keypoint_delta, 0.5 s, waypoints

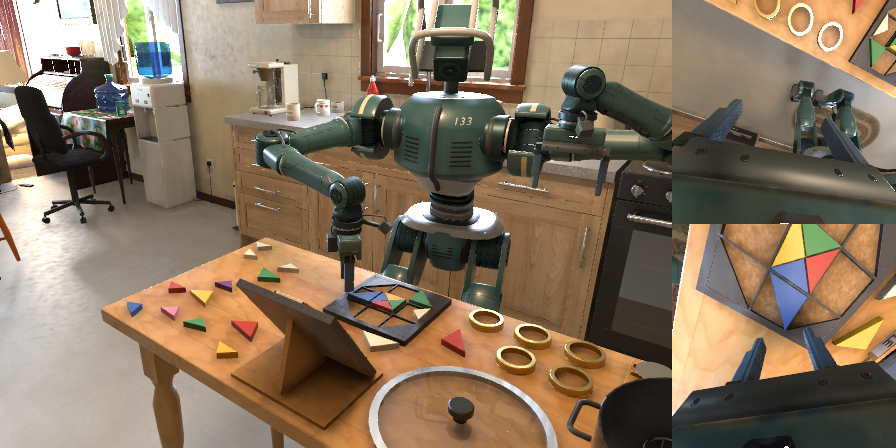R 21 534 1026, 0 100 0, 12 0 -99, 53. L 477 308 1007, 0 100 0, -89 0 46, 110. Base. Camera 590, 0 36 93, 100 1 0

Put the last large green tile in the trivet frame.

R385501565542500492459500507 B500500500
